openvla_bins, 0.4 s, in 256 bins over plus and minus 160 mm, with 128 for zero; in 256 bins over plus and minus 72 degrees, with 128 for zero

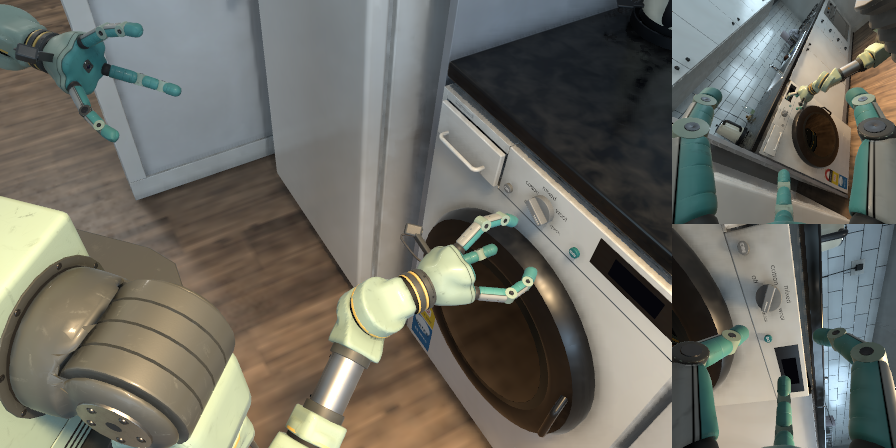R 257 37 887, 88 -35 31, 30 -9 -95, 80, tips 0 -53 147, 39 23 147, -39 23 147. L -276 -195 839, 91 36 -23, -41 87 -27, 142, tips 0 82 147, 71 -41 147, -71 -41 147. Camera 1505, -1 -67 -75

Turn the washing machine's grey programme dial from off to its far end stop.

122 133 120 128 128 128 255 128 113 128 146 138 128 110 138 129 128 128 128 128 128 128 255 128 128 128 128 128 128 128 128 128
